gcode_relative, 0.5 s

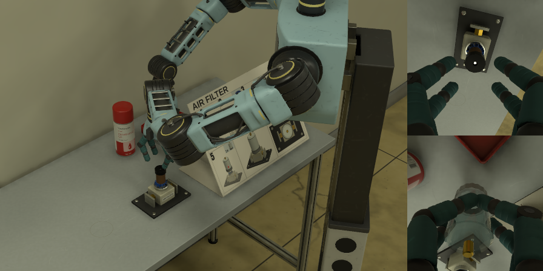R 468 -222 919, -1 0 -100, -94 -33 1, 0, tips 21 -3 124, 19 7 125, -19 22 130, -19 -34 132. L 432 -6 978, 0 0 -100, -92 39 0, 44, tips 19 30 131, 19 -30 131, -19 -30 131, -19 30 131. Base. Camera 48 1472 2161, 14 -80 -59, -98 -18 1

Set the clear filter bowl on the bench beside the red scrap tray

T1 G91 G1 X-0.1 Y1.3 Z-28.6
T2 G91 G1 X-0.2 Y0.5 Z-0.3 A0.1 B0.1 C0.0 S44.0
